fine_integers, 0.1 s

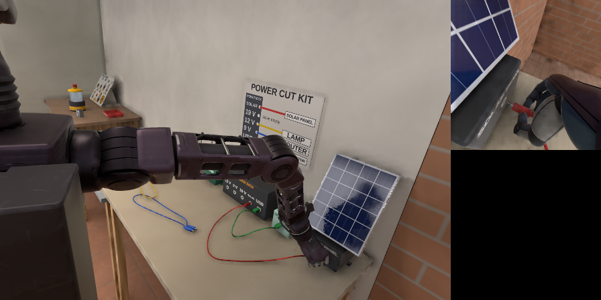R 112 -708 31, 27 -33 -90, -94 -31 -17, 3, tips 15 27 90, 15 47 92, 6 37 56, -8 35 50, -18 34 45. Base. Camera -376 -186 639, 87 -33 -37, -32 -94 8
11217,-70820,3091,23720,-17886,6520,282,1518,2703,9050,1550,4746,9200,576,3743,5563,-807,3470,4970,-1763,3383,4468,0,0,0

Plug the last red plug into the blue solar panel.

11305,-70988,3207,23856,-17668,6711,0,1542,3048,8917,1608,4398,9047,578,3749,5493,-814,3469,4981,-1742,3384,4469,11,6,0
